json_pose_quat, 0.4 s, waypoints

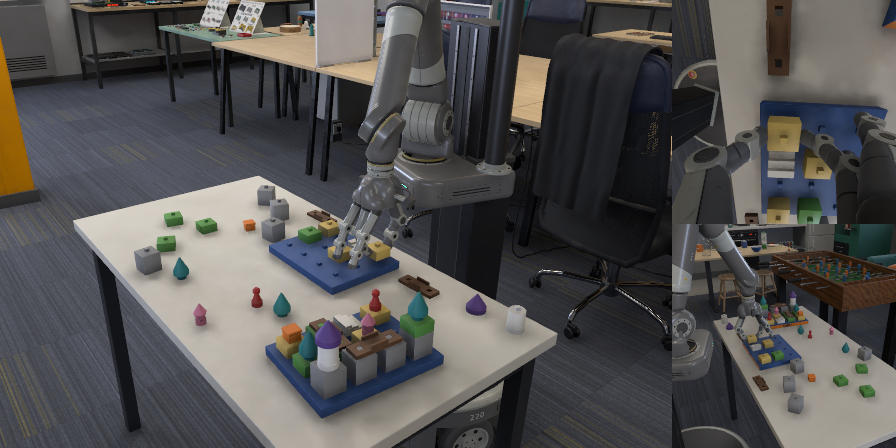R 326 276 63, 0 0 -100, 96 30 0, 38, tips 0 -32 175, 30 99 175, 0 29 178, -30 94 177. Base. Camera 854 1399 684, -32 -85 -42, -94 35 0
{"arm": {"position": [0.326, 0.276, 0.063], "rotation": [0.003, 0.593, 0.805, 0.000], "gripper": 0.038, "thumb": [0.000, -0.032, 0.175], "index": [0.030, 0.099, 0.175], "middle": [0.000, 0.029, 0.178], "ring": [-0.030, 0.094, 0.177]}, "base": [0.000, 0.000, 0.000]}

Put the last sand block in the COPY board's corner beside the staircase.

{"arm": {"position": [0.325, 0.276, 0.058], "gripper": 0.024, "thumb": [0.000, -0.021, 0.173], "index": [0.030, 0.100, 0.175], "middle": [0.000, 0.012, 0.173]}}
